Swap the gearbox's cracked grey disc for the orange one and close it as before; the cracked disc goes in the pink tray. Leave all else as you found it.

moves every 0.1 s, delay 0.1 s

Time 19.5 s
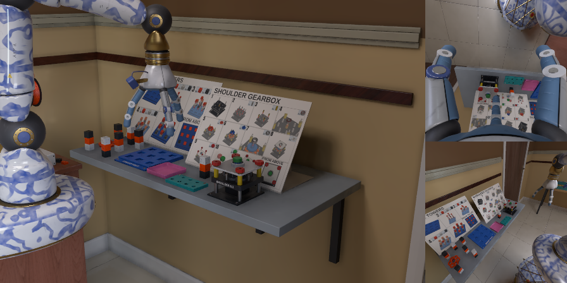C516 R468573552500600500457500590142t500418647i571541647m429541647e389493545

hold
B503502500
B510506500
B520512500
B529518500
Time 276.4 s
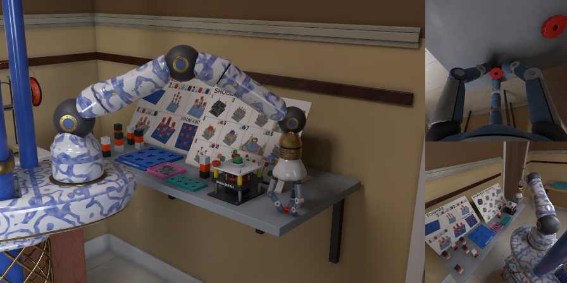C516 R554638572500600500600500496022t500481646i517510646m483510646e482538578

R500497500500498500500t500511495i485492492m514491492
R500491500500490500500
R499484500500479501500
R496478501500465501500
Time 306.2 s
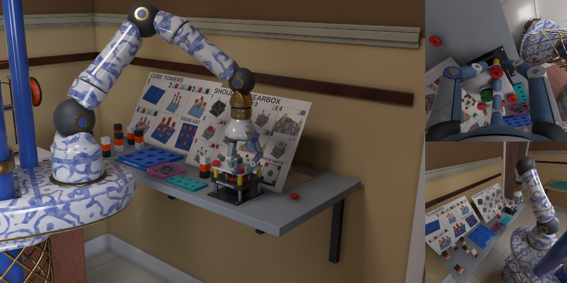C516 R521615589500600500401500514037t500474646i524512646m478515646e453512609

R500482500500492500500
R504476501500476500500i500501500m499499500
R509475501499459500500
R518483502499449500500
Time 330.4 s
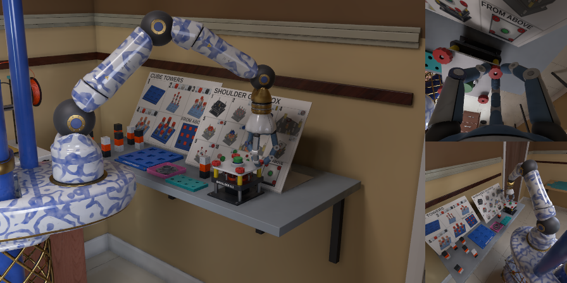C516 R537615606500600501546501411021t500481646i515509645m484508646e463518600

R500498500500555500500
R500499500500554500500
R500499500499555500500
R500499500499555500500
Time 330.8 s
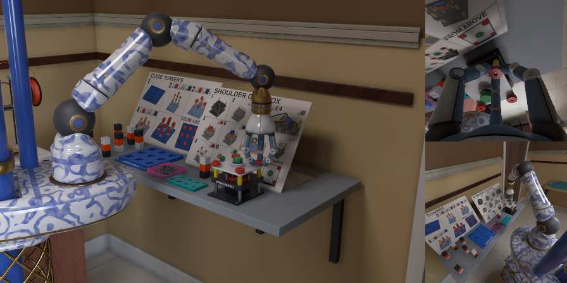C516 R536616606500600500467500406021t500481646i515509645m483508646e462519606

R500498500500555500500
R500498500500555500500i486492493m517491491
R500499500500555500500
R500499500500552500500t500508497i490494495m513493494
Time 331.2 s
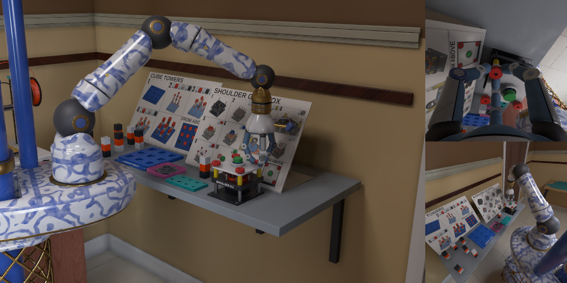C516 R536615606500600500408500460021t500481646i515509646m484509646e462521612

R500499500500537500500t500502499i496498498m504497498
R500499500500516500500t500499500i500501500m499500500
R500499500500485500500t500498500i500501500m498500500
R500499500500459500500t500498500i501501500m498500500
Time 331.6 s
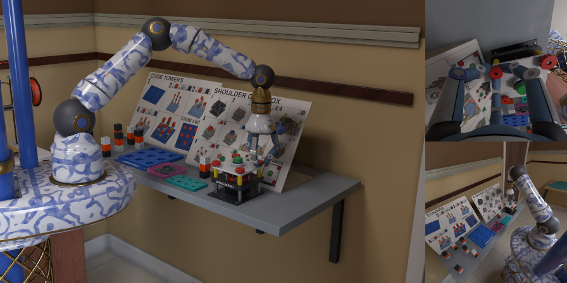C516 R536615606500600500402500482024t500480646i516511646m482510647e461522614

R500499500500446500500t500498500i502501500m498501500
R500500500500444500500t500495500i505502500m495503500
R500500500500445500500i507502500
R500500499500445500500t500496500i505502500
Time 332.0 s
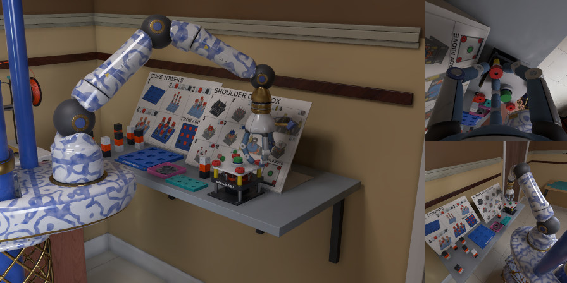C516 R536615606500600500445500416033t500475646i520512646m478512647e462520608

R500499500500445500500m499502500
R500499500500444500500
R500500500500444500500
R500500500500444500500
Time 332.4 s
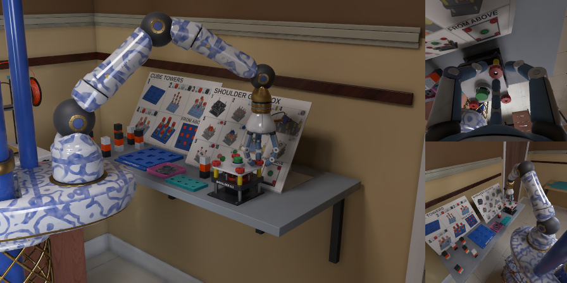C516 R536615606500600500524500403037t500474646i523514646m477514647e463518602

R500500500500444500500
R500500499500444500500
R500500499500445500500
R500499500500445500500
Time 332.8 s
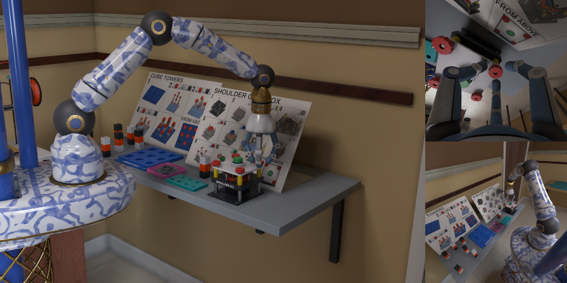C516 R536615606500600500588500453037t500474646i523514646m477514647e464517597

R500499500500445500500
R500500500500445501500
R500500500500445501500
R500500500500445500500
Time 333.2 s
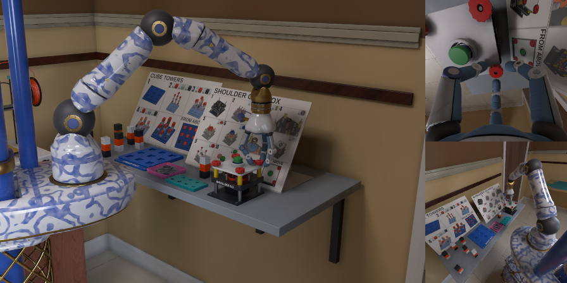C516 R536615606500600500594500533037t500474646i523514646m477514647e465517591

R500500500500445500500
R500500500500444500500
R500500500500444500500
R499500499500445500500
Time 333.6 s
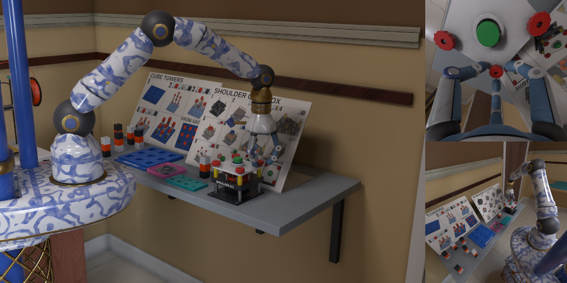C516 R536615606500600500539500592037t500474646i523514646m477514647e466517586

R499500499500445500500
R500500500500445500500
R500500500499445500500
R500500500499444500500
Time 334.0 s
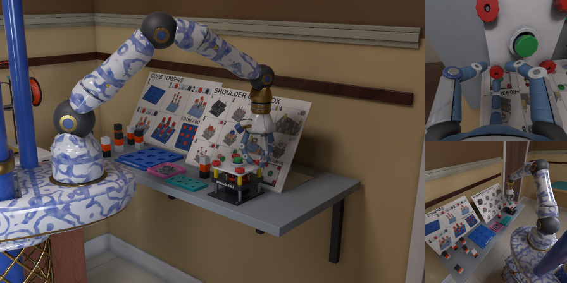C516 R536615606500600500459500591037t500474646i523514646m477514647e467518580

R500499500500444501500
R500499500500444501500t500502501i498499501m502498500
R500500500500445500500t500501500i498498499m503498499
R499500500500444500500t500505498i493495497m508495497
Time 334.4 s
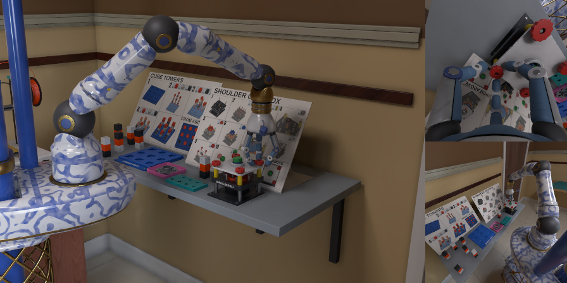C516 R536615606500600500405500532034t500475647i522513647m478513647e469520575

R500500500500444500500t500504500i497498500m504498500
R500501500500449500500i497499501m503498501
R500500500500468500500t500502501m498501501
R500500499500488500500t500504500i497498500m498501500
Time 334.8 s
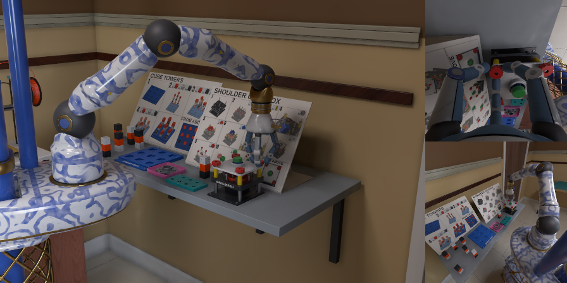C516 R536615607500600500407500464026t500479646i518511647m481510647e470522570

Rt500502499m503498499
Rt500505498i493496497m509495497
R500500500500504500500
R500499500500522500500t500505498i493496497m509495497
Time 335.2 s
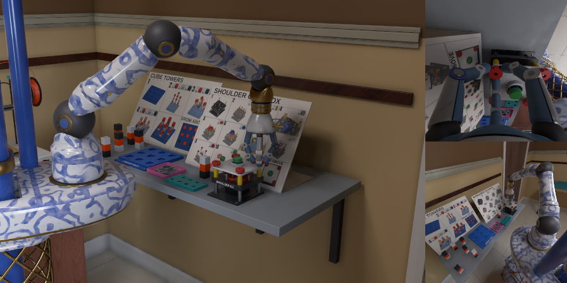C516 R536615606500600500407500464022t500481646i516509646m482510646e470522570

R500499500500542500500t500506497i492496496m510495496
R500500500500551500500t500507497i490495495m510493495
R500499500500553499500t500509496i489495494m511491493
R500499500500553499500t500510496i487494493m513490493
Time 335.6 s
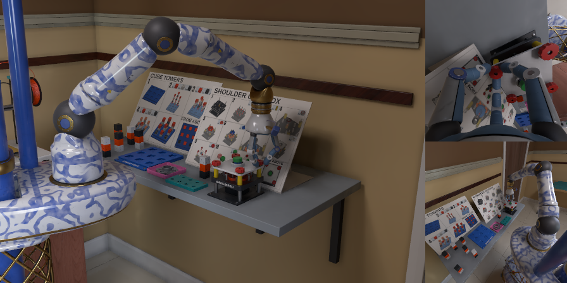C516 R536615607500600500405500532021t500481646i516508646m484510646e469520575

R500499500500553500500t500511495i485493492m514489492
R501499500500553500500
R501499500500553500500
R501499499500553500500m513489492
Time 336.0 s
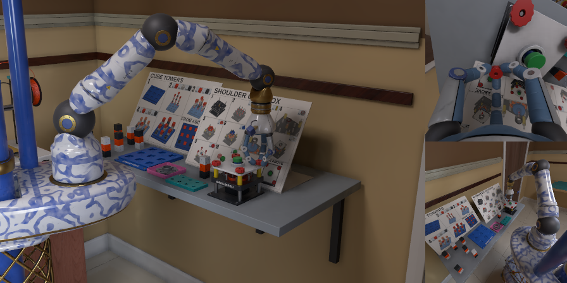C516 R536616607500600500456500590020t500482645i516508646m484510646e467518580

R501499499500553500500
R500499499500553500500
R500499499500553500500
R501499499500552500500
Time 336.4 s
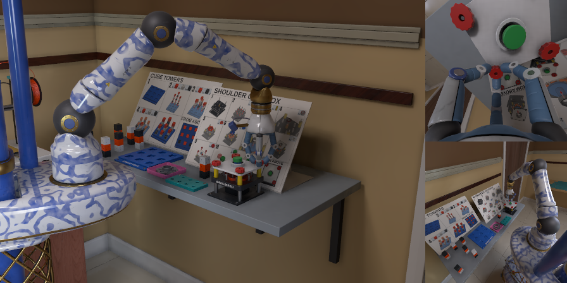C516 R536616606500600500532500595020t500482645i516508646m484510646e466517585

R501499499500553500500
R500499499500553500500i485494492m512488492
R500499499500553500500
R500499499500553500500
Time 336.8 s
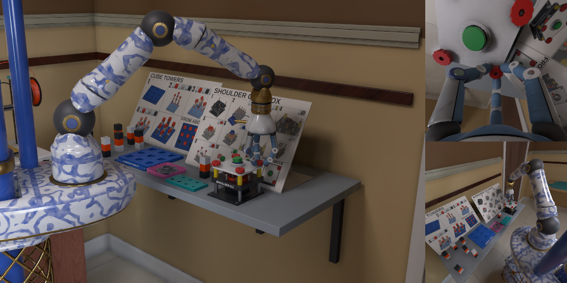C516 R536616606500600501590500544020t500482645i516508646m484510646e465517591

R500498499500553500500
R500499499499553500500
R500499499499553500500
R500498499500553500500
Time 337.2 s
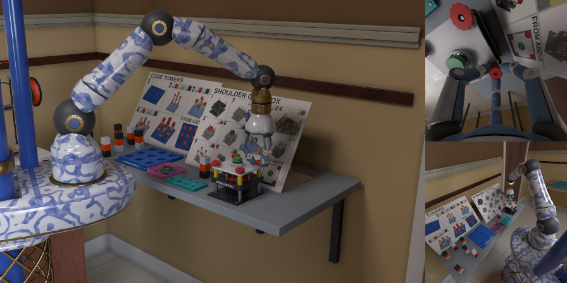C516 R536616606500600500595500468020t500481646i516508645m484509646e464517596

R500499499500553500500
R500499499500553500500
R500498500500553499500e498500509
R499499500500553499500
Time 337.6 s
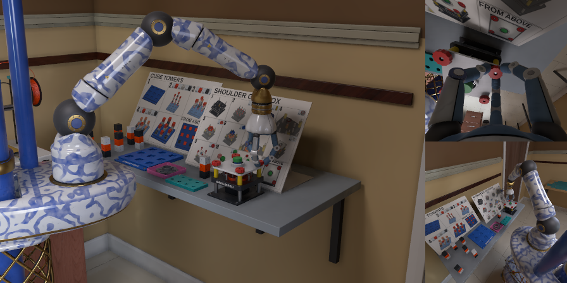C516 R537616606500600500543500410020t500481646i516508645m484509646e463518601

R499499500500553500500
R500498500500553500500t501511495i486495493m513488492
R500498500500553500500
R500499500500553500500
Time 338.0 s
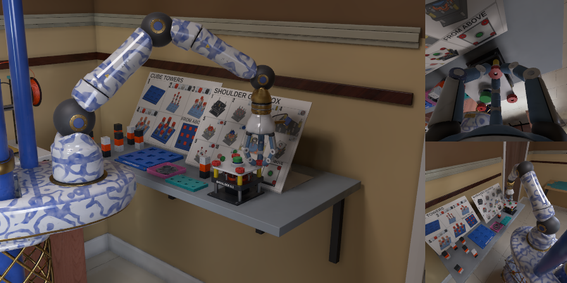C516 R536616606500600500467500406021t500481646i515508645m483509646e462519606

R500499500500553500500
R500499500500553500500
R500499500500552500500
R500499500500553500500
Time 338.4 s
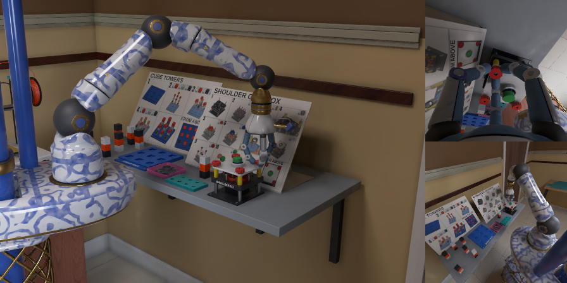C516 R536616606500600501410500457020t500481646i515509645m483509646e462521612

R500499501500549500500
R500499501499531500500
hold
R501499500500502500500t501510495m512486491
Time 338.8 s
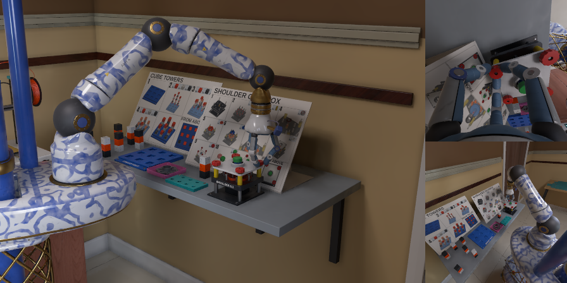C516 R536616606500600500400500503020t500481646i517507645m485510646e461523616

hold
Rt501508497i488497495m510491494
R500498500t500502499i496499498m503496498
Rt500499500i501500500m499500500
R500498499t500499500i501501500m498500500
Rt500498500i501501500m498500500
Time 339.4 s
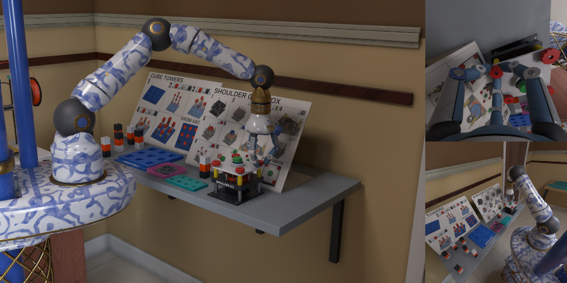C516 R536615606500600500400500503023t500480646i519508646m484511646e461523615

Rt500498500i501501500m498501500
Rt500494500i504503500m494503500
Rt500494500i505504500m494503500
Ri504504500
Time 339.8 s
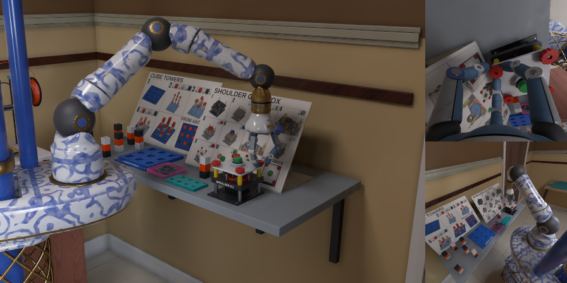C516 R536615606500600500400500503033t500475646i521510646m479513646e461523615

R500498500m497501500
R500491500t500497500i503503500m497501500
R500482499t500496500i503503500m497501500
R498473495500498500500t500491501i508505501m492504500
